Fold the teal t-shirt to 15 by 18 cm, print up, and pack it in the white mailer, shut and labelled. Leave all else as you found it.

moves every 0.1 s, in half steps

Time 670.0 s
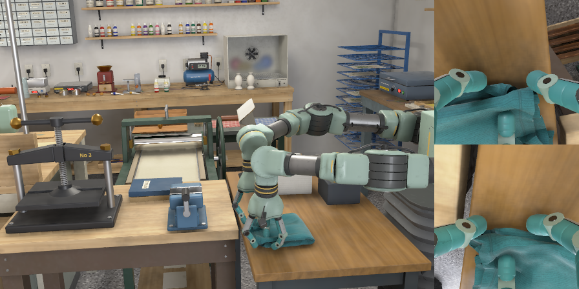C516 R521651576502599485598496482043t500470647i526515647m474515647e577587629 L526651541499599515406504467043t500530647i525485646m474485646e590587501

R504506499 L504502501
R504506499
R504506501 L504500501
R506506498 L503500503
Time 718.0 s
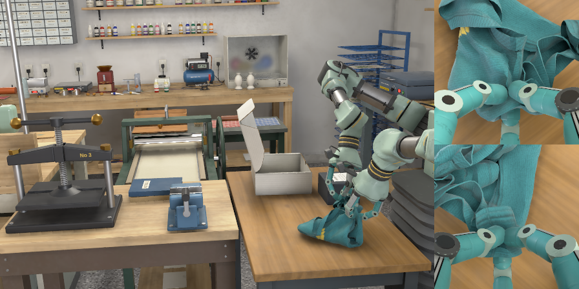C516 R585637580479590461476534591001t500491644i505502644m489501644e599557668 L588637550474590535504464593004t500511645i505495643m489498643e623566465

R525510505502474506500 L525508501497526505500
R525510505502476506500t500520487 L525508501497524505500
R522508504501478504500 L523508501497522505500
R518506503501482504500 L519506501497518503500
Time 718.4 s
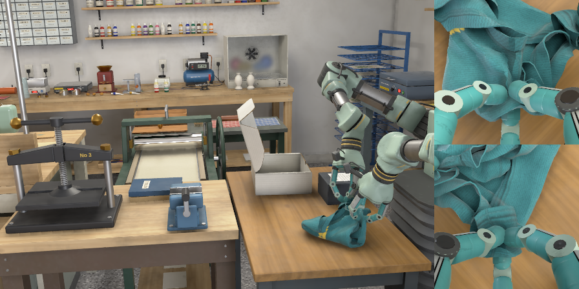C516 R589639580482590459463532587001t500491644i505502643m489501644e599559669 L592639550476589538518466592004t500511645i505495643m489498643e624567463

R513504502501488502500 L513504500499514502500
R509502503 L508502500
hold
hold
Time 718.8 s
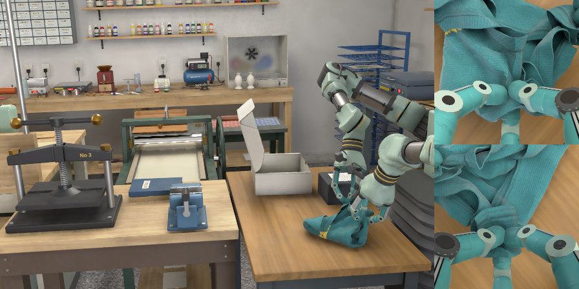C516 R590639581483589458459532585001t500491644i505502643m489501644e599559670 L593639550477589539523466591004t500511645i505495643m489499643e624568463

R502498501
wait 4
R504504501502500499500 L502502499
R504512499504500499500 L504506501
R508524498508500498500 L505512503500502500500
R508530498510500497500 L507516502498504501500
